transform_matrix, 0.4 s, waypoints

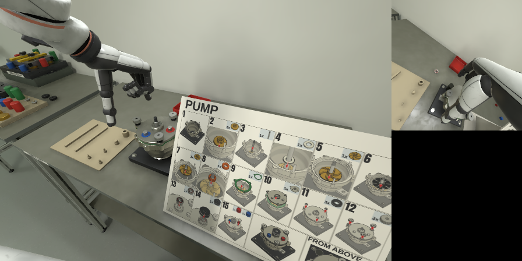R 553 70 1047, 0 0 -100, 95 -31 0, 91, tips 22 -11 177, 22 141 178, 9 61 105, -14 57 94, -30 56 85. Camera 136 -216 1321, 76 17 -63, 18 -98 -5
matrix: 0.306 0.952 -0.001 0.553 0.952 -0.306 -0.003 0.070 -0.003 -0.001 -1.000 1.047; gripper: 0.091; thumb: 0.022 -0.011 0.177; index: 0.022 0.141 0.178; middle: 0.009 0.061 0.105; ring: -0.014 0.057 0.094; little: -0.030 0.056 0.085

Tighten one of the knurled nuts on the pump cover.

matrix: 0.307 0.952 -0.001 0.554 0.952 -0.307 -0.003 0.070 -0.003 -0.001 -1.000 1.043; gripper: 0.070; thumb: 0.021 0.005 0.177; index: 0.021 0.126 0.178
